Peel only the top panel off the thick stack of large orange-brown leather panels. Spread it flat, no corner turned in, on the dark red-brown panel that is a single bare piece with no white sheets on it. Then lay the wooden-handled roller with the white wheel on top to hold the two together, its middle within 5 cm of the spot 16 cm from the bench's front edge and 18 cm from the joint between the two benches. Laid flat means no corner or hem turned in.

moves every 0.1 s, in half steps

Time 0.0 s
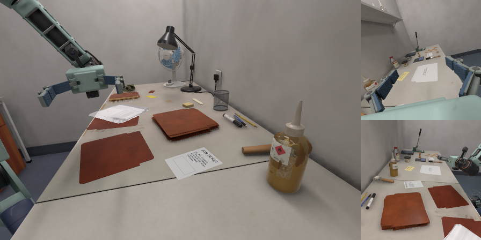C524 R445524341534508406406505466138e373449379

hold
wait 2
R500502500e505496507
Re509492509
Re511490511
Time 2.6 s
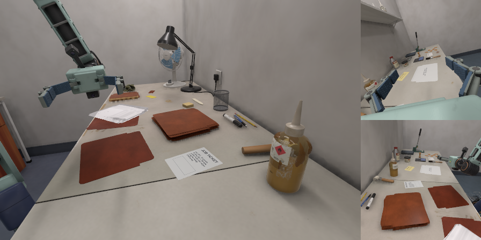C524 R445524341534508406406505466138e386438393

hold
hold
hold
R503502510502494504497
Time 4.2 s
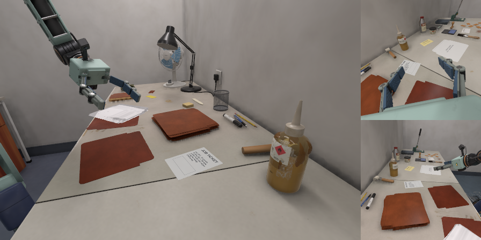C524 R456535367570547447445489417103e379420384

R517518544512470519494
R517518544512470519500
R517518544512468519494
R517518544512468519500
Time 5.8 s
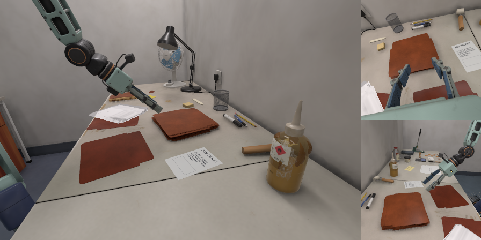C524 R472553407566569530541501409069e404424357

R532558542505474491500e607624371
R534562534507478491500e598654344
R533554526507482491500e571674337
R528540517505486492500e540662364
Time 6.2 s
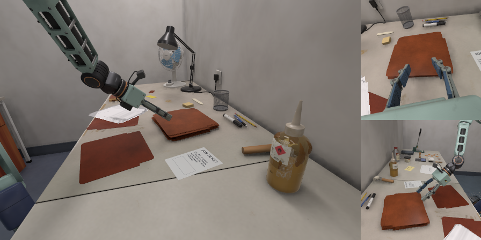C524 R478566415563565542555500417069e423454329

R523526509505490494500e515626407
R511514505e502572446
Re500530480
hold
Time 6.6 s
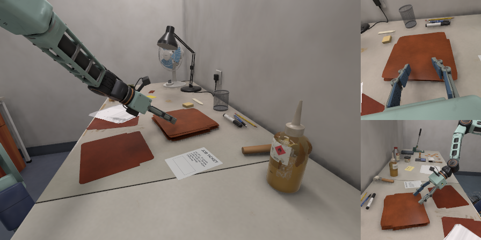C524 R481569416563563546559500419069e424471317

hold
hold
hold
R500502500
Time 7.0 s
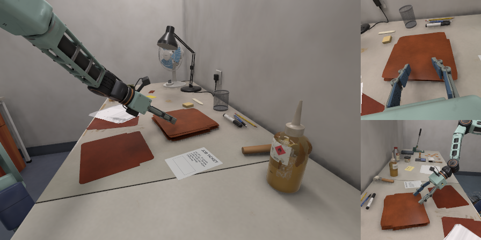C524 R481569416563563546559500419069e424471317

R500506504
R501508506e500514498
R501508508e500518498
R501508506
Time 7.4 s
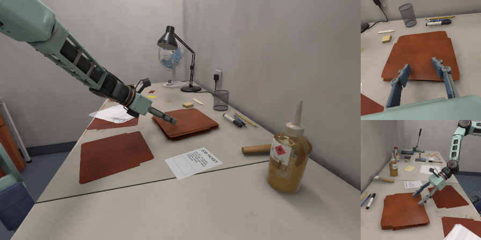C524 R482571417563563546559500419069e424474317

R501508508
R502510504e500522496
R502510500
R500512498e498528486
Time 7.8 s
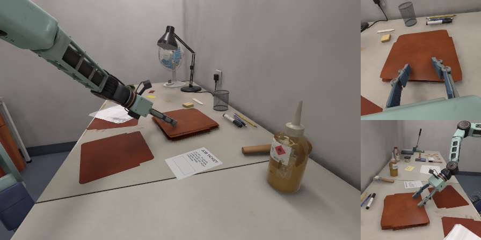C524 R482573418563563546559500419069e425477317

R500512500e496534481
R500512500e496532483
R500500500e501492506
Re503480510
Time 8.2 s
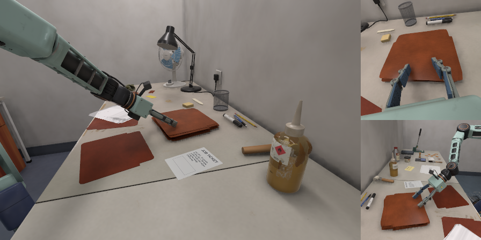C524 R482573418563562546559500419069e424481315

hold
R498502500
hold
hold
R498506500
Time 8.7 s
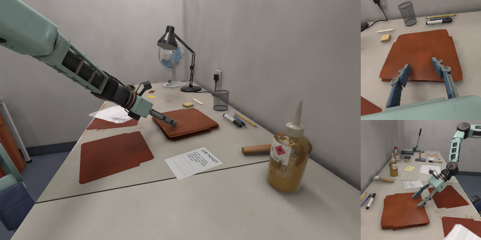C524 R482573418563562546559500419069e424480315

R500510500500500500490e498520496
R498510500500500500490
R498510500500498500490
R500510500498500500490
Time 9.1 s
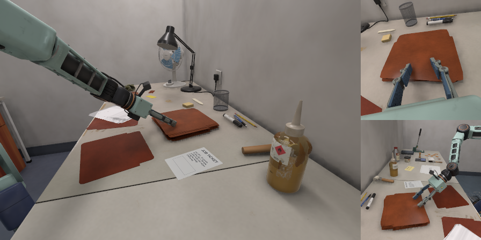C524 R482574418563561547559500420060e424482314

R502510498498500502490
R502510498498500502490
R502510496498500502490
R502510498498500502490
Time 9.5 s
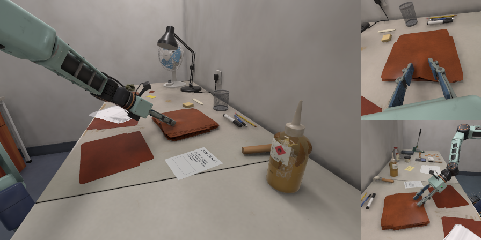C524 R482574418563562547559500420045e424482314

hold
R500510500500500502497
hold
hold
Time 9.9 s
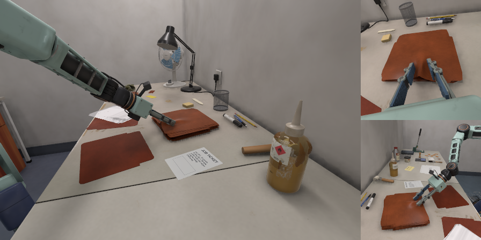C524 R482574418563562547559500420040e424482314

R500510500498500502490
R500510500498500502490
R500510502500500502490
R500510500500502502490
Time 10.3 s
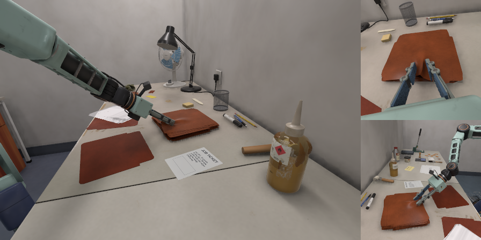C524 R482574418563562547559500420031e424482314

R500510500498500502490
R498510502498500502490
R498510502500500502490
R500508500500500502493
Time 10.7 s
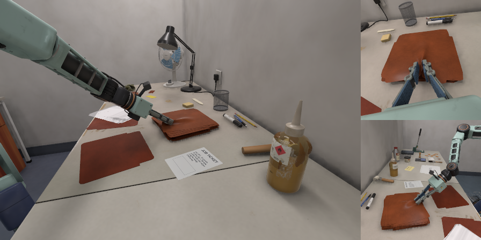C524 R482574418564562546559500419014e424482314

hold
R502508498
R502508498498500500495
R502506498498500500495
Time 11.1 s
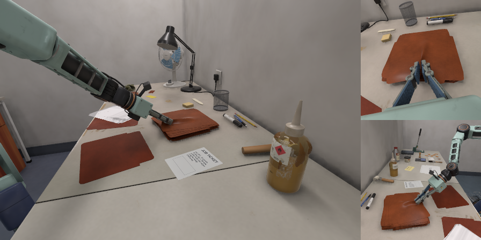C524 R482574418563562547559500420004e424482315

R500500496
R500494496
R500488498
R498480498
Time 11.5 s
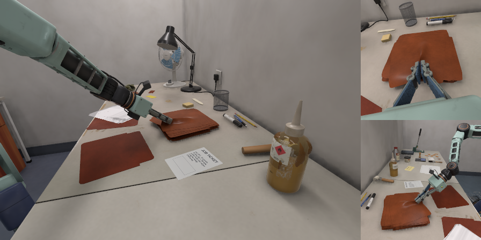C524 R482573418563562546559499419003e424480314

R494476495
R494478495
R494482495
R496490498
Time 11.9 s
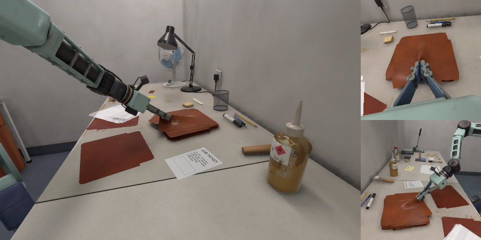C524 R480568417563562546559499419003e424476313

hold
R500500500
hold
R498500498
R487500488500500502500e498506484
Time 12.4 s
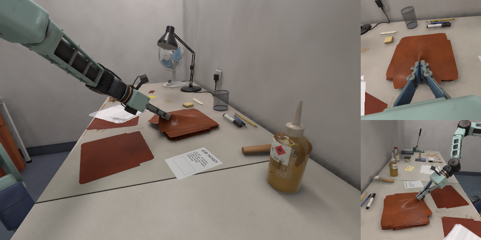C524 R480568417563562546559499419003e424475313

R473502475e492500467
R457502457498498502500e489494454
R442504445498496504500e484492444
R438500443498496504500e478508429
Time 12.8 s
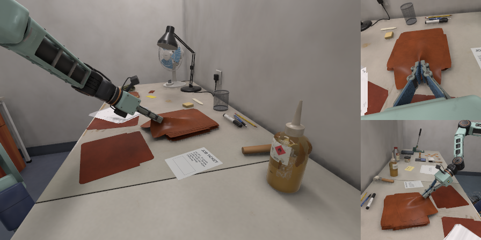C524 R471568408561564546560500420003e421474303

R436504442498496504500e469534418
R436504440498498504500e462544413
R438502441498498504500e454546410
R438504441498496504500e447548418
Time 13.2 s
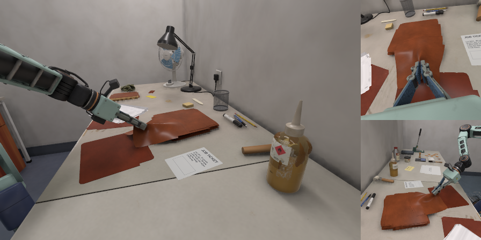C524 R457568396559566546562500422003e413483285

R438506443498496504500e441546419
R438506443498498504500e436544424
R436508440495498506500e430544428
R438508443495496506500e423538431
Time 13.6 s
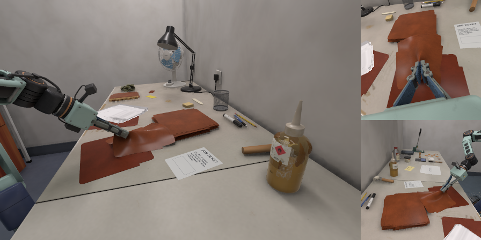C524 R443569383556569546564500423003e399493268

R438510443498496504500e419530436
R438512443498496504500e416522440
R440516445495496506500e415522448
R451520454e408540457
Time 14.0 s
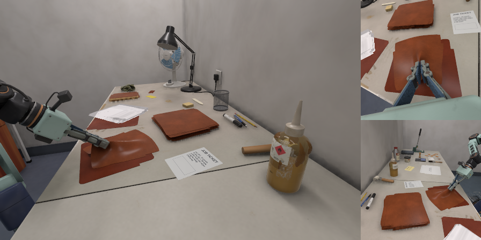C524 R430572371552572546566500425003e380499255

R464524464e401562471
R478524479e421560485
R489520491e450542496
R496514496e476522501
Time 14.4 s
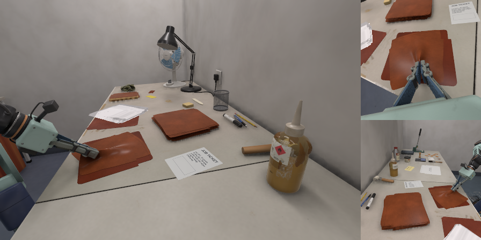C524 R424576366552572546566500425003e363511251

Re494506501
hold
hold
hold
hold
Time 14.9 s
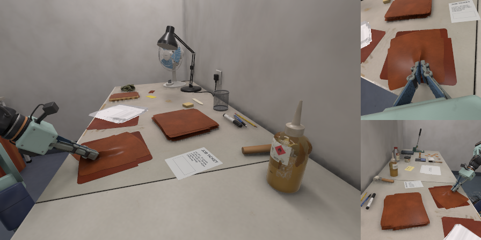C524 R424577365551572546566500425003e362511251

R500504500
hold
hold
R500504500
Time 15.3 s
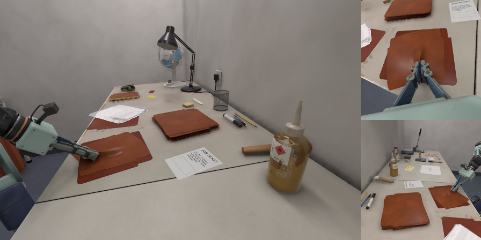C524 R424577365551573546566500425003e362511251

hold
hold
R500502502
R500504502500500500540
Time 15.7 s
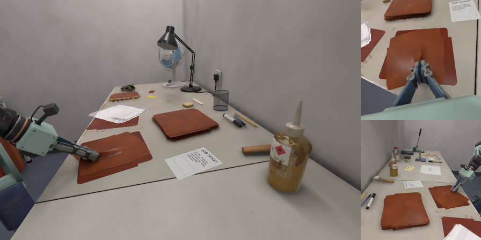C524 R424578365551573546566500425003e362512251

R500504500500500500540
R502500500500500500540
R500500500500500500540
R500500500500500500540
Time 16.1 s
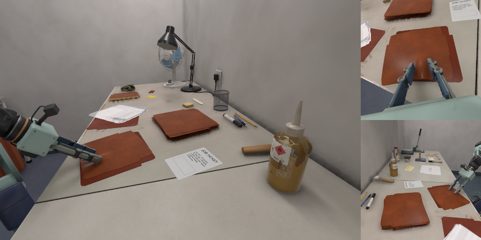C524 R424578366551572546566501425049e362512251

R500502498500500500540
R502502500500500500540
R502500500500500500529
hold
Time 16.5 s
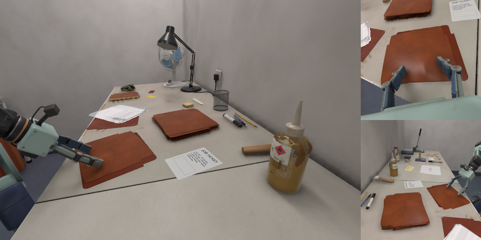C524 R424578365551572546566501425099e362512251

hold
R498498500
hold
R500498500
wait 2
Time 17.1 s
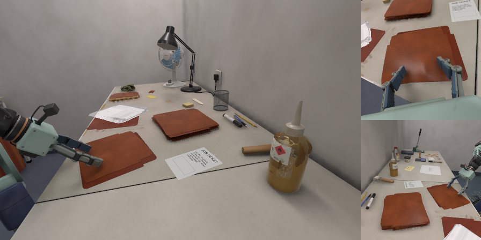C524 R424578365551572546566501425099e362511251

R502490500e498504502
R508478501e504498500
R524464501500504500500
R544454501500506500500
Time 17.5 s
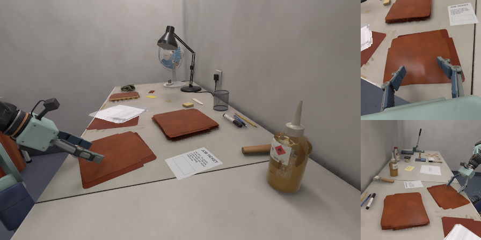C524 R426573365552572545565501424099e364511251

R566450499498510500500
R585454498500512498496e568454518
R599466499502516496500e566466524
R605480500503518494492e555492530
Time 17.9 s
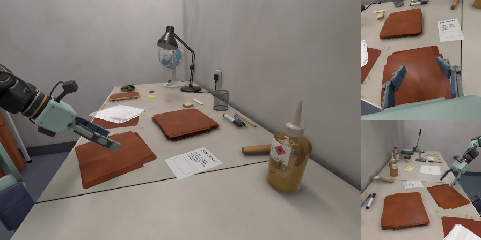C524 R444564365556572541558500419095e377502254

R605490500503520492500e555488530
R607492500503520492497
R605494500503518492500
R607496498503518492496
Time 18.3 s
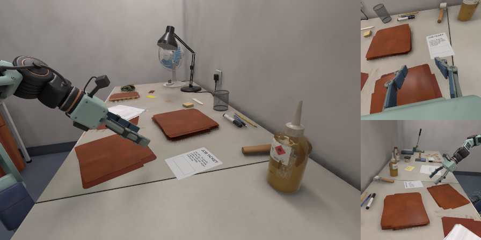C524 R467562365564569533546500411088e389500261

R607496498505518492500
R607498500503518492500e548494542
R605498500503516492500e545494543
R603496500503516492500e545488545
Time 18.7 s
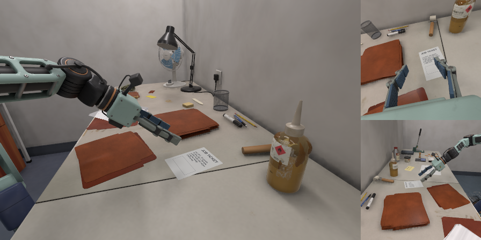C524 R490561365571565527535500406084e400499271

R605496496503516492500e549476550
R605496498501516492503e546486556
R607498498501516492503e538510559
R607502500501516492503e541502567
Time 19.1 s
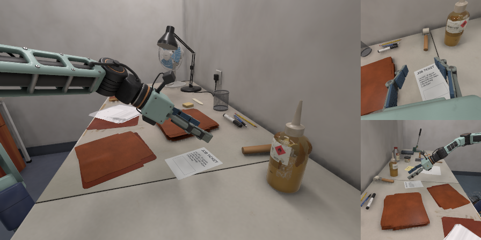C524 R513560365577561519523500403087e410496283

R605506498501516494496e544486573
R602510502501514494500e539494579
R596520503500510496500
R586528506498508498500e532498590
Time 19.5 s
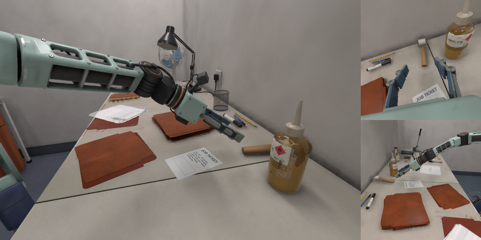C524 R535562365580559511514501401083e418495300

R564524503e526496575
R544516503498504498500
R523510497
hold
